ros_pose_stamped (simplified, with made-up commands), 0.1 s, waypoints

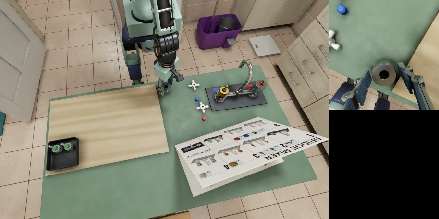R 386 26 928, 0 0 -100, 67 -74 0, 63. Base. Camera 804 -71 1639, -39 8 -92, 20 98 1
pose: {position: {x: 0.3864, y: 0.0256, z: 0.9282}, orientation: {x: -0.934, y: -0.358, z: -0.002, w: 0.001}}
gripper: {position: 0.0628}
base: {forward: 0.0000, left: 0.0000, turn_left: 0.000}

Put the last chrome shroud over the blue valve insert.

pose: {position: {x: 0.3865, y: 0.0256, z: 0.9291}, orientation: {x: -0.934, y: -0.357, z: -0.001, w: 0.000}}
gripper: {position: 0.0398}
base: {forward: 0.0000, left: 0.0005, turn_left: 0.000}
